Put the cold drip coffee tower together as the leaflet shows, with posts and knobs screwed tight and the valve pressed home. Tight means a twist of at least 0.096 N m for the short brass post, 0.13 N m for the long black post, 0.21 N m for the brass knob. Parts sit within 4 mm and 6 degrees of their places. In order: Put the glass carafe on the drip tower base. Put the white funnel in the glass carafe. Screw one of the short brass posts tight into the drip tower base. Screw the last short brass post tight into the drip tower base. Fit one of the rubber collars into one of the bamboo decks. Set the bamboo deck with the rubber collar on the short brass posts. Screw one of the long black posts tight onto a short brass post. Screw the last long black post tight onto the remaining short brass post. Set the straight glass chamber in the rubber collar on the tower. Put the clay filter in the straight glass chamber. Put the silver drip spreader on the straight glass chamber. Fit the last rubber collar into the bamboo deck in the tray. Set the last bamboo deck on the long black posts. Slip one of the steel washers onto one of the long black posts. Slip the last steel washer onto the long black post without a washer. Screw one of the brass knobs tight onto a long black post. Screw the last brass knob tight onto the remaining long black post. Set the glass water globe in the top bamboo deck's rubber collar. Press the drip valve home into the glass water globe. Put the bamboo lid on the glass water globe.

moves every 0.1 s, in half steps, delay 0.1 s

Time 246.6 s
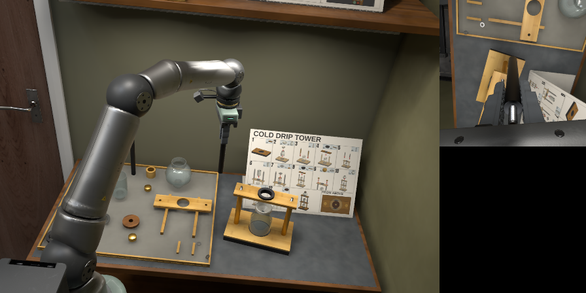C535 R523688525501600500480500598017e462615457

R575508478500468500500
R561520486499476498500
R545530490499484498500
R523530494500492500500
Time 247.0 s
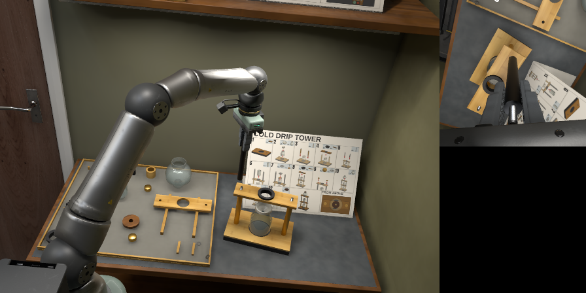C535 R538691520501600500459500591017e472620459

R508522498
R498510501
hold
hold
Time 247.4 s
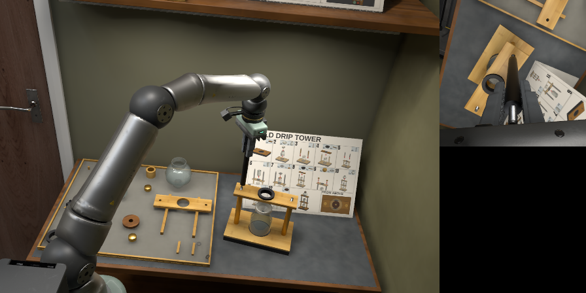C535 R540695520501600500457500590017e474622459

hold
R500502500
hold
R498504499
R498506499
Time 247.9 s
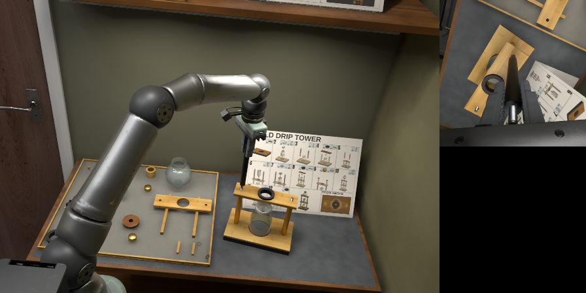C535 R540695520501600500457500590017e474622459

R498508501
R498508501
R498508501
R498506501
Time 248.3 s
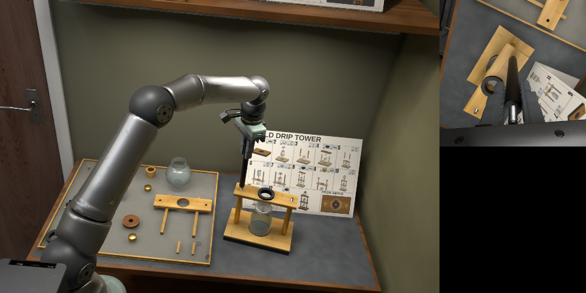C535 R539697520501600500457500590017e474622459

R500506500
R500504500
R499502498
hold
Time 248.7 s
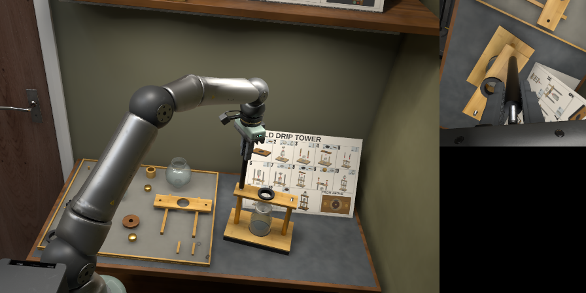C535 R539698520501600500457500590017e474622460

hold
hold
R500502500
R500506500
hold
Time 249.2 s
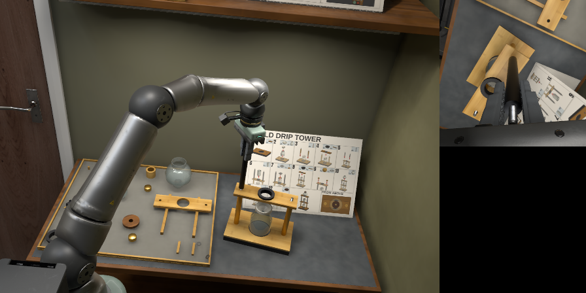C535 R539699520501600500457500590017e474622459

hold
hold
R498500501500518500500
R498500501500538500500
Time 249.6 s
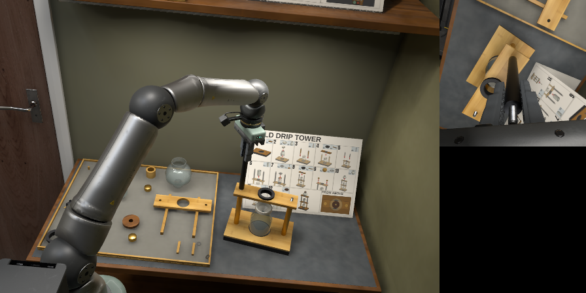C535 R539699520501600500457500590017e474622460

R500500500500558500500
R500500500500576500500
R498500501500584500500
R498500501500584500500e484506517
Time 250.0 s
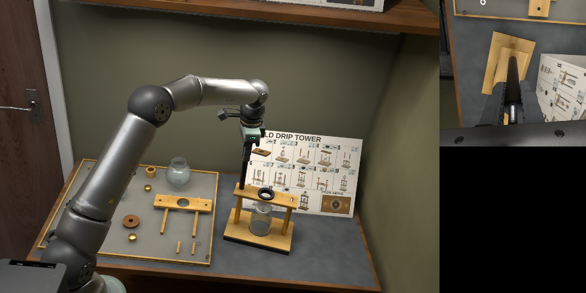C535 R539699520501600500498500600017e472623461

R500500500500584500500
R499500498500584500500
R499500498500584500500
R499500498500584500500
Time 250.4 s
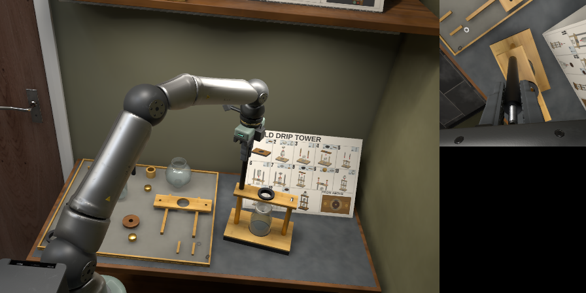C535 R539699520501600500552500585017e470624464

R499500498500584500500e484508519
R499500498500584500500
R499500498500584500500
R499500496500584500500
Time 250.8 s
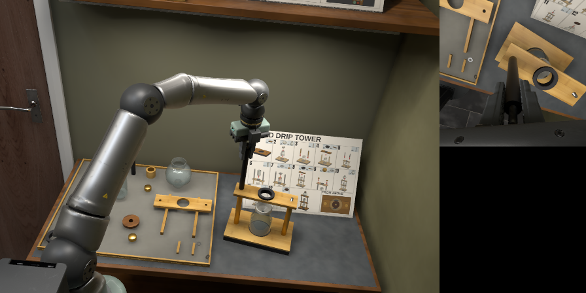C535 R539699521500600500593500537017e467626468

R497500497500582500500
R497500497500584500500
R497500497500584500500e486512518
R497500497500580500500
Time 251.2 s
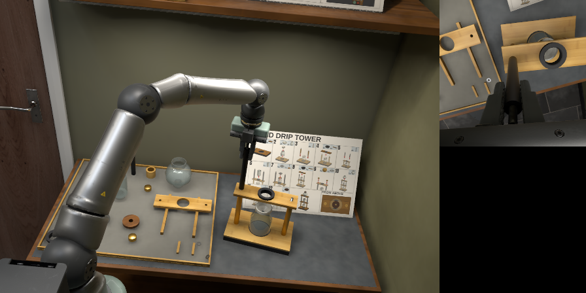C535 R540699521500600500597500474017e465627471

R498500499500566500500
R497500497500548500500
R497500497500526500500
hold
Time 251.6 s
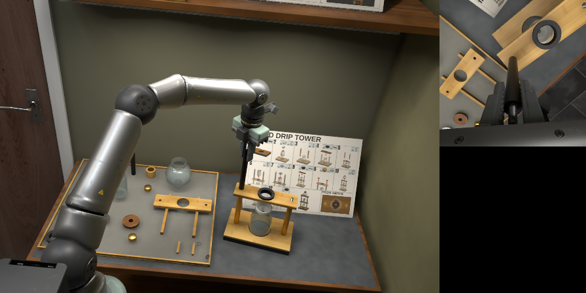C535 R540699521500600500566500425017e463630473

hold
R497500497500516500500
R497500497500538500500
R495500497500558500500
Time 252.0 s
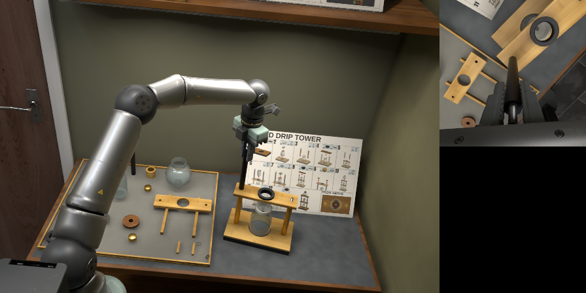C535 R540699521500600500559500419017e463630474

R495500497500574500500e486512516
R495500497500582500500
R495500497500584500500
R496500499500584500500
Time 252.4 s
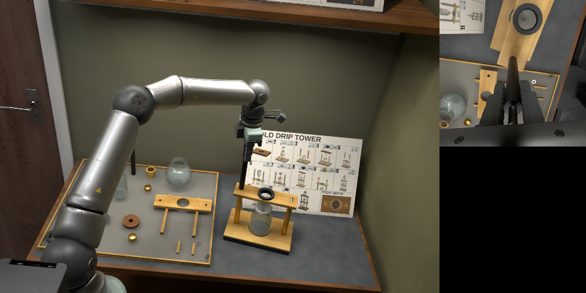C535 R540699520500600500510500401017e461632477

R496500499500584500500
R496500499500584500500e488516516
R496500499500584500500
R496500499500582500500
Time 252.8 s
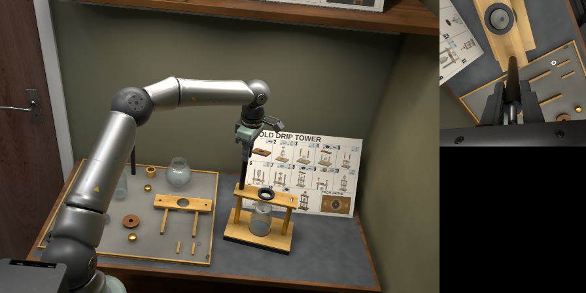C535 R540699520500600501448500415017e459635480

R496502499500582500500
R496502499500584500500e489520515
R496502499500584500500
R496502501500584500500
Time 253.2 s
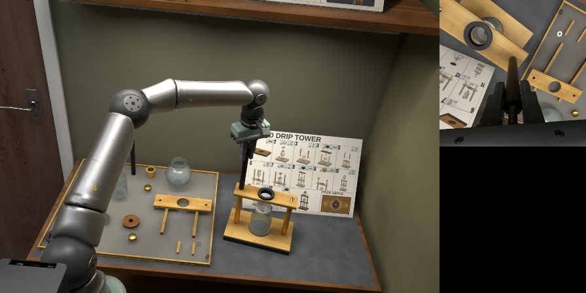C535 R540699520500600501407501462017e457639482

R496502501500584500500
R496502501500584500500e491518515
R496502501500580500500
R496502501500566500500
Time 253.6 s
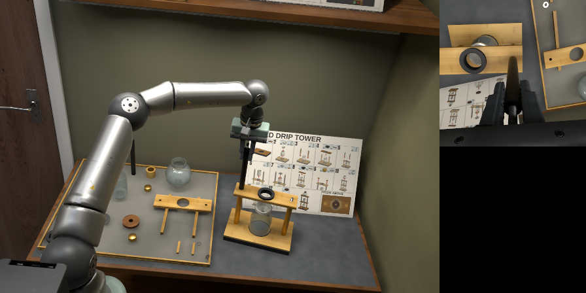C535 R540699520501600501403500526017e456642485

R498502501500548500500
R498502501500524500500
R498502501500506500500
hold
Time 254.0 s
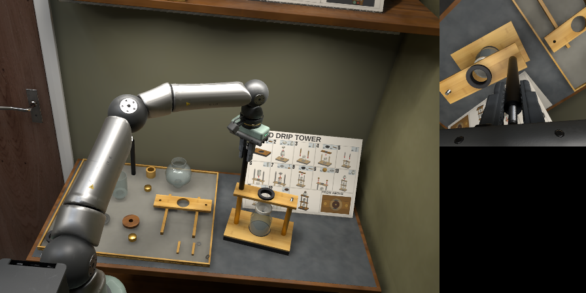C535 R539699520501600500419500559017e455644486

hold
R498502501500500500517
hold
hold
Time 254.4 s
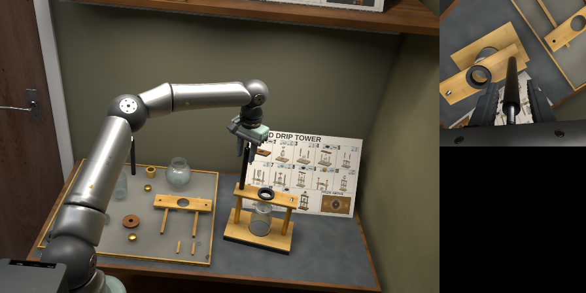C535 R539700520501600500420500560034e455644486

hold
R502500499500488500500
R502500499500468500500e502498499
R500500500500442500500
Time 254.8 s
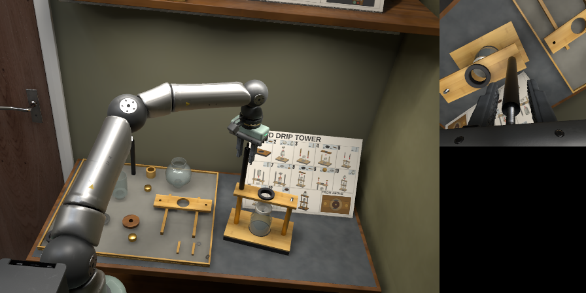C535 R539700520501600501416500554034e455644486

R500500500500418500500
R501498498500404500500e507484488
R502500499500400500500
R501500502500398500500
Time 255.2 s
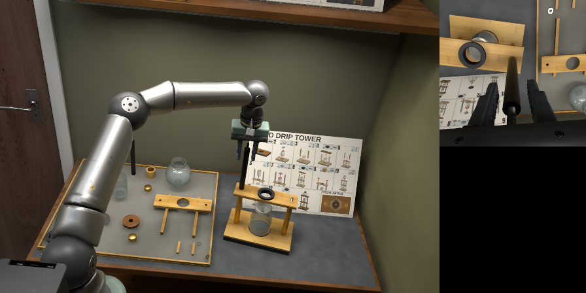C535 R540700520500600501400500493034e456641484

R500498500500398500500
R502500499500400500500e507484488
R501500502500400500500
R501500502499398498500
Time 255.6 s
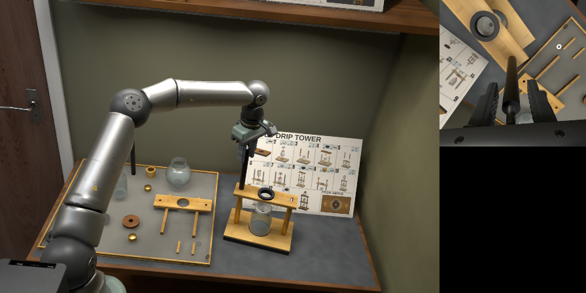C535 R540700520500600501433500425034e458637481

R500500500500398500500
R500500500500400500500e511486485
R500500500500400500500
R499498498500400500500
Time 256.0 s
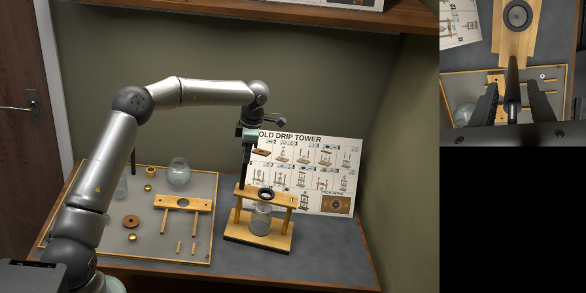C535 R540700520500600500505501400034e460633477

R502498499499400498500
R500500500499400498500
R498500501498400501500e509490487
R500500500498398501500
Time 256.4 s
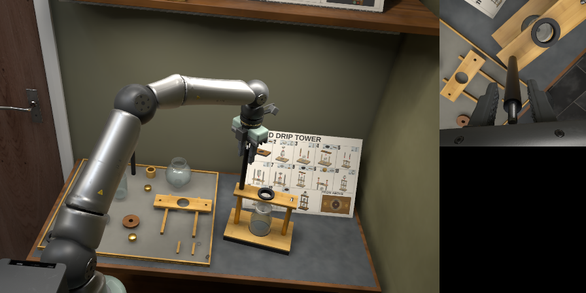C535 R540700520500600500573500431034e463629473

R500500500500398500500
R500500500500400500500
R500500500500400500500
R500500500500400500500e511492487
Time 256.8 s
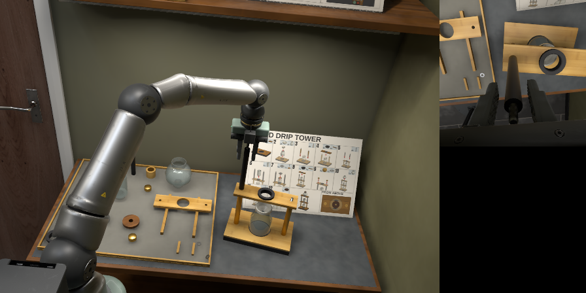C535 R540700520500600500600500502034e466627470

R500500500500400500500
R500500500500400500500
R500500500500398500500
R500500500500400500500
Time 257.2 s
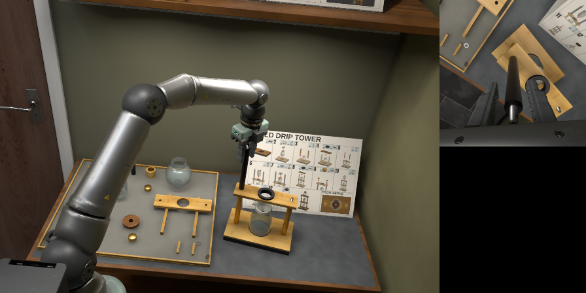C535 R539700520500600500570500571034e469625466

R500500500500400500500
R502500499500398500500e511494487
R500500500500398500500
R500500500500412500500
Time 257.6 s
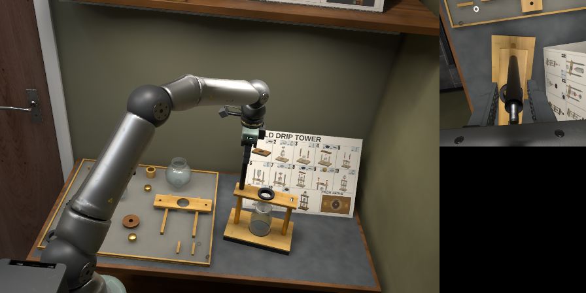C535 R540700520500600500500500600034e472623463

R500500500500432500500
R500500500502456499500
hold
R500500500500498500500
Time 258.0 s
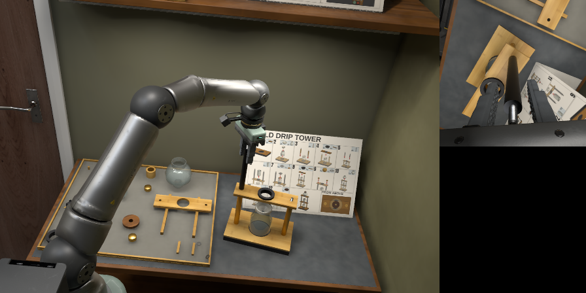C535 R540700520501600501457500590034e474622460

hold
hold
R499498498500500500466
hold
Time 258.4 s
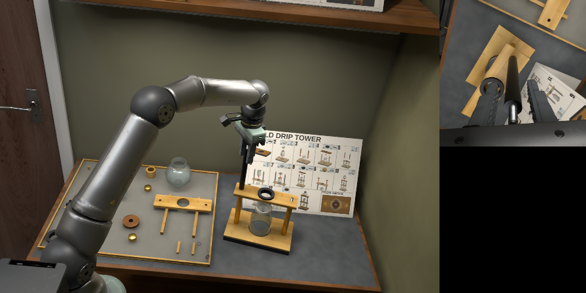C535 R540700520501600500457500590034e475622460

R500500500
hold
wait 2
R500500500500520500500
R500500500500544500500
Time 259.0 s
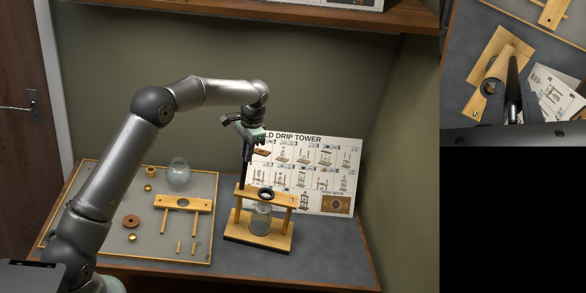C535 R540700520501600500457500590017e474622460

R500502500500568500500
R500502500500584500500
R500502500500592500500e482508519
R500502500500594500500
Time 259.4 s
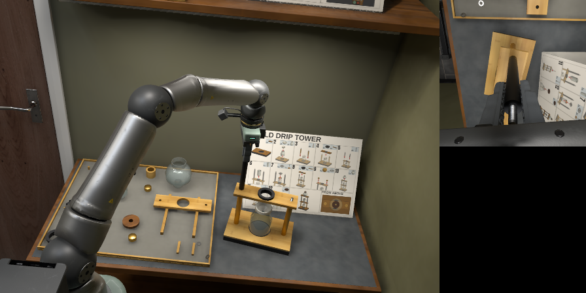C535 R539700520501600500504500600017e473623462

R500502500500594500500
R502502499500594500500
R500502500500594500500
R499502498500596500500e482508519
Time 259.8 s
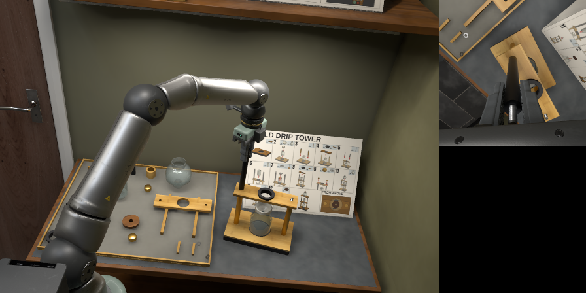C535 R539700520500600500562500579017e469624465

R499502498500596500500
R500502500500594500500
R501502498500594500500
R499502498500594500500
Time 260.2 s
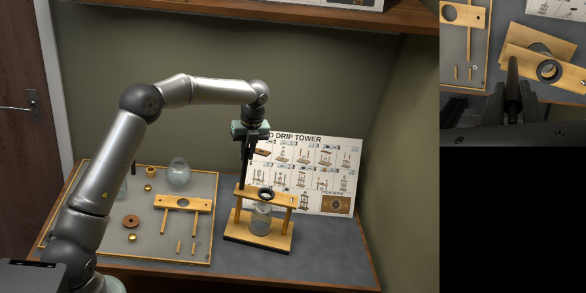C535 R540700520500600500600500509017e466626469

R499502498500594500500e484514519
R499502498500592500500
R499502498500574500500
R499502498500554500500
